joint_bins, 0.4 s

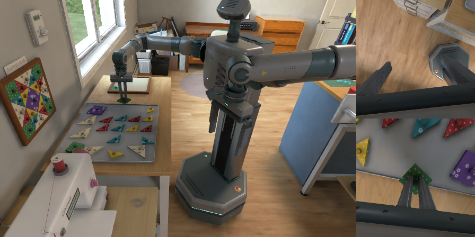R joints 81 62 -85 111 -95 89 -16, 546 -367 916, 0 0 -100, 91 -41 0, 14. L joints -13 119 20 120 117 -80 37, 440 435 1118, 0 0 -100, 0 -100 0, 128. Torso joints 705. Base. Camera 897 840 1594, -45 -70 -56, -86 51 5

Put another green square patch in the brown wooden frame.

126 174 125 147 130 120 79 15 127 128 128 128 127 129 128 255 130 128 128 128
